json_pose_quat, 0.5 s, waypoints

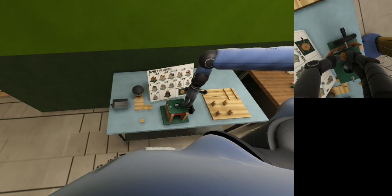R 472 -391 188, 0 0 -100, -88 47 0, 10, tips 0 -17 176, 15 16 178, -15 15 178. Base. Camera 124 -23 885, 53 -11 -84, -20 -98 0
{"arm": {"position": [0.472, -0.391, 0.188], "rotation": [0.000, 0.514, -0.858, 0.000], "gripper": 0.010, "thumb": [0.000, -0.017, 0.176], "index": [0.015, 0.016, 0.178], "middle": [-0.015, 0.015, 0.178]}, "base": [0.000, 0.000, 0.000]}

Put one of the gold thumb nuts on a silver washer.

{"arm": {"position": [0.472, -0.388, 0.188], "rotation": [0.001, 0.855, -0.519, 0.000], "thumb": [0.000, -0.018, 0.176]}}
